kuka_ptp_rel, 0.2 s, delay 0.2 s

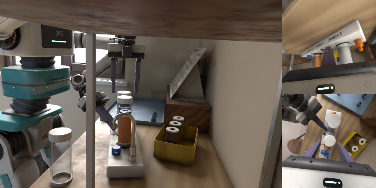R joints 107 21 -99 90 106 -87 134, 467 -64 225, 0 0 -100, 92 39 0, 72. L joints 89 1 -131 122 -164 84 -51, 416 -32 57, 76 -24 -61, 30 95 -1, 0. Torso joints 380. Base. Camera 707 -806 381, -23 95 -21, 97 24 5

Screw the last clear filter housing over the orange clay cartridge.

R: PTP_REL {A1 0.00, A2 3.54, A3 0.38, A4 3.43, A5 -0.64, A6 -0.82, A7 -7.02}
L: PTP_REL {A1 -0.06, A2 0.00, A3 -0.06, A4 -0.06, A5 -0.08, A6 -0.03, A7 0.03}
